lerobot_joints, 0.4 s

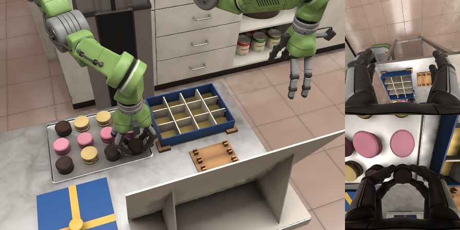R joints -22 -9 55 61 128 137 57, 473 -41 912, 0 0 -100, -5 100 0, 27, tips 18 -21 147, 18 22 147, -18 23 147, -18 -22 147. L joints 29 -14 84 47 72 -161 -144, 447 401 1035, 0 0 -100, 99 -13 0, 126, tips 19 73 147, 18 -74 146, -18 -74 146, -18 74 146. Torso joints 779. Base. Camera 1014 -100 1630, -64 19 -75, 28 96 1
{"right_j1.pos": -21.7, "right_j2.pos": -9.2, "right_j3.pos": 55.3, "right_j4.pos": 61.0, "right_j5.pos": 128.5, "right_j6.pos": 136.7, "right_j7.pos": 57.2, "right_grip.pos": 22, "right_thumb_x.pos": 18.5, "right_thumb_y.pos": -21.0, "right_thumb_z.pos": 147.4, "right_index_x.pos": 18.4, "right_index_y.pos": 22.4, "right_index_z.pos": 146.9, "right_middle_x.pos": -18.4, "right_middle_y.pos": 22.6, "right_middle_z.pos": 147.0, "right_ring_x.pos": -18.4, "right_ring_y.pos": -22.1, "right_ring_z.pos": 146.9, "left_j1.pos": 28.9, "left_j2.pos": -13.9, "left_j3.pos": 84.0, "left_j4.pos": 47.5, "left_j5.pos": 71.7, "left_j6.pos": -161.4, "left_j7.pos": -144.4, "left_grip.pos": 100, "left_thumb_x.pos": 18.7, "left_thumb_y.pos": 73.5, "left_thumb_z.pos": 146.6, "left_index_x.pos": 18.4, "left_index_y.pos": -73.9, "left_index_z.pos": 146.4, "left_middle_x.pos": -18.4, "left_middle_y.pos": -74.3, "left_middle_z.pos": 146.3, "left_ring_x.pos": -18.4, "left_ring_y.pos": 74.2, "left_ring_z.pos": 146.2, "t1.pos": 778.8, "forward.pos": 0.0, "left.pos": 0.0, "turn_left.pos": 0.0}

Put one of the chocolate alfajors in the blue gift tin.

{"right_j1.pos": -21.7, "right_j2.pos": -10.1, "right_j3.pos": 59.3, "right_j4.pos": 60.1, "right_j5.pos": 125.4, "right_j6.pos": 140.8, "right_j7.pos": 54.2, "right_grip.pos": 0, "right_thumb_x.pos": 18.5, "right_thumb_y.pos": -6.0, "right_thumb_z.pos": 141.1, "right_index_x.pos": 18.4, "right_index_y.pos": 2.6, "right_index_z.pos": 139.2, "right_middle_x.pos": -18.4, "right_middle_y.pos": 2.5, "right_middle_z.pos": 139.4, "right_ring_x.pos": -18.4, "right_ring_y.pos": -3.0, "right_ring_z.pos": 139.6, "left_j1.pos": 29.0, "left_j2.pos": -14.0, "left_j3.pos": 84.0, "left_j4.pos": 47.5, "left_j5.pos": 71.7, "left_j6.pos": -161.4, "left_j7.pos": -144.4, "left_grip.pos": 100, "left_thumb_x.pos": 18.7, "left_thumb_y.pos": 73.5, "left_thumb_z.pos": 146.7, "left_index_x.pos": 18.4, "left_index_y.pos": -73.6, "left_index_z.pos": 146.4, "left_middle_x.pos": -18.4, "left_middle_y.pos": -74.5, "left_middle_z.pos": 146.2, "left_ring_x.pos": -18.4, "left_ring_y.pos": 74.3, "left_ring_z.pos": 146.1, "t1.pos": 778.9, "forward.pos": -0.1, "left.pos": 0.0, "turn_left.pos": 0.0}
